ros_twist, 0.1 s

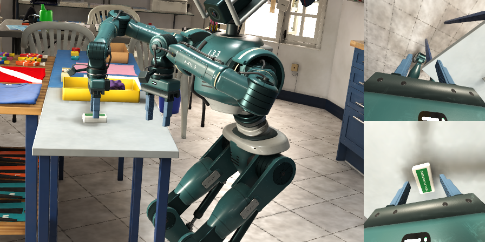R 453 -140 36, 1 0 -100, -19 -98 0, 76. L 387 253 122, 1 -1 -100, 35 -94 1, 60. Base. Camera 991 1651 559, -42 -86 -28, -91 42 8

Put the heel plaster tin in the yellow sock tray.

right_twist: {linear: {x: 0.001, y: 0.000, z: -0.043}, angular: {x: 0.00, y: 0.00, z: 0.00}}
right_gripper: {position: 0.076}
left_twist: {linear: {x: 0.000, y: 0.000, z: 0.000}, angular: {x: 0.00, y: 0.00, z: 0.00}}
left_gripper: {position: 0.060}
cmd_vel: {linear: {x: 0.000, y: 0.000}, angular: {z: 0.00}}
